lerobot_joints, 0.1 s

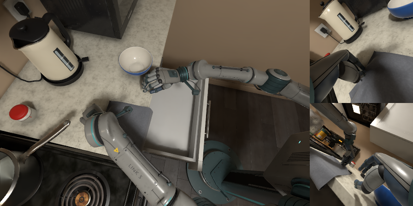R joints 78 0 108 53 -44 -21 -55, 672 254 961, 32 70 -64, 27 58 77, 30, tips 16 25 122, 21 70 123, 4 70 123, -12 71 119, -28 73 108. L joints 100 52 90 49 -72 -74 24, 703 467 928, 1 -1 -100, -99 -12 -1, 0, tips 16 -46 121, 21 -61 122, 4 -47 123, -13 -49 119, -28 -51 106. Torso joints 673. Camera 461 439 1480, 27 -29 -92, -66 -75 5
{"right_j1.pos": 77.9, "right_j2.pos": 0.4, "right_j3.pos": 108.1, "right_j4.pos": 52.6, "right_j5.pos": -44.2, "right_j6.pos": -21.5, "right_j7.pos": -54.8, "right_grip.pos": 32, "right_thumb_x.pos": 15.5, "right_thumb_y.pos": 25.3, "right_thumb_z.pos": 121.9, "right_index_x.pos": 21.0, "right_index_y.pos": 70.0, "right_index_z.pos": 122.8, "right_middle_x.pos": 3.8, "right_middle_y.pos": 70.0, "right_middle_z.pos": 122.5, "right_ring_x.pos": -12.2, "right_ring_y.pos": 70.5, "right_ring_z.pos": 119.2, "right_little_x.pos": -27.8, "right_little_y.pos": 72.5, "right_little_z.pos": 107.9, "left_j1.pos": 99.9, "left_j2.pos": 52.5, "left_j3.pos": 90.2, "left_j4.pos": 48.6, "left_j5.pos": -71.6, "left_j6.pos": -73.7, "left_j7.pos": 23.7, "left_grip.pos": 0, "left_thumb_x.pos": 16.2, "left_thumb_y.pos": -46.2, "left_thumb_z.pos": 121.4, "left_index_x.pos": 20.5, "left_index_y.pos": -60.6, "left_index_z.pos": 122.0, "left_middle_x.pos": 4.1, "left_middle_y.pos": -47.4, "left_middle_z.pos": 122.7, "left_ring_x.pos": -12.8, "left_ring_y.pos": -48.8, "left_ring_z.pos": 119.4, "left_little_x.pos": -28.0, "left_little_y.pos": -51.1, "left_little_z.pos": 106.2, "t1.pos": 673.1}

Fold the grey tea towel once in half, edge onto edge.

{"right_j1.pos": 77.9, "right_j2.pos": 0.5, "right_j3.pos": 108.1, "right_j4.pos": 52.7, "right_j5.pos": -44.2, "right_j6.pos": -21.4, "right_j7.pos": -54.8, "right_grip.pos": 32, "right_thumb_x.pos": 15.4, "right_thumb_y.pos": 25.2, "right_thumb_z.pos": 121.6, "right_index_x.pos": 21.0, "right_index_y.pos": 69.6, "right_index_z.pos": 122.7, "right_middle_x.pos": 3.8, "right_middle_y.pos": 70.1, "right_middle_z.pos": 122.5, "right_ring_x.pos": -12.2, "right_ring_y.pos": 70.5, "right_ring_z.pos": 119.2, "right_little_x.pos": -27.8, "right_little_y.pos": 72.5, "right_little_z.pos": 108.2, "left_j1.pos": 101.1, "left_j2.pos": 54.1, "left_j3.pos": 89.7, "left_j4.pos": 51.9, "left_j5.pos": -71.8, "left_j6.pos": -74.7, "left_j7.pos": 25.8, "left_grip.pos": 0, "left_thumb_x.pos": 17.0, "left_thumb_y.pos": -59.3, "left_thumb_z.pos": 115.1, "left_index_x.pos": 20.6, "left_index_y.pos": -53.5, "left_index_z.pos": 121.0, "left_middle_x.pos": 4.6, "left_middle_y.pos": -42.6, "left_middle_z.pos": 120.2, "left_ring_x.pos": -12.7, "left_ring_y.pos": -48.6, "left_ring_z.pos": 119.4, "left_little_x.pos": -28.0, "left_little_y.pos": -51.1, "left_little_z.pos": 106.2, "t1.pos": 673.2}
